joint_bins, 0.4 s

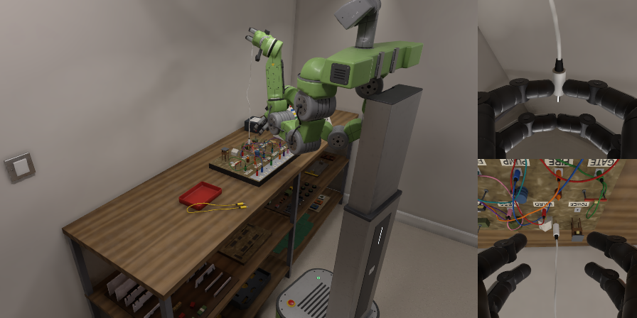R joints -26 -15 56 93 34 -122 -37, 528 -16 253, 56 12 -82, -21 98 0, 60, tips 18 -38 147, 18 38 146, -18 38 146, -18 -38 146. L joints -20 16 66 85 36 -86 -88, 600 -36 705, 86 -50 9, 44 83 34, 6, tips 19 12 131, 18 -11 130, -18 -7 129, -18 7 128. Torso joints 818. Base. Camera -562 1172 921, 65 -61 -47, -69 -73 0

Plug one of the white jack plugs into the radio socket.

131 147 100 116 102 174 102 63 128 142 128 128 115 128 128 115 128 128 141 128 128 128 128 128 128 128 128 0 128 128 128 128 128 128 128 128 128 128 128 128 128 128 128 128
